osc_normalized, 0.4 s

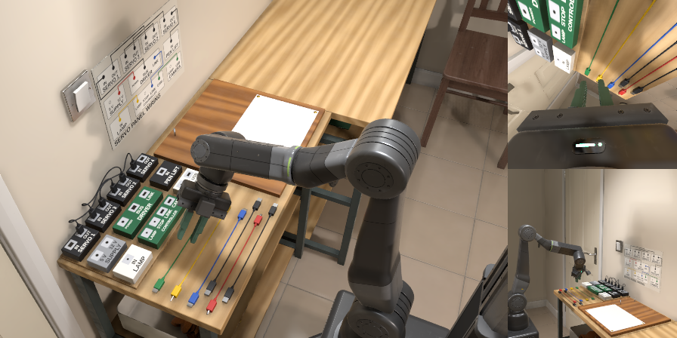R 509 43 102, 20 55 -81, -82 -36 -45, 21. Base. Camera 99 615 1045, 27 -63 -72, -91 -40 1

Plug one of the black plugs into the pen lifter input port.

[-0.262, 0.052, -0.074, 0.221, 0.321, -0.208, 0.62, 0.000, 0.000, 0.000]
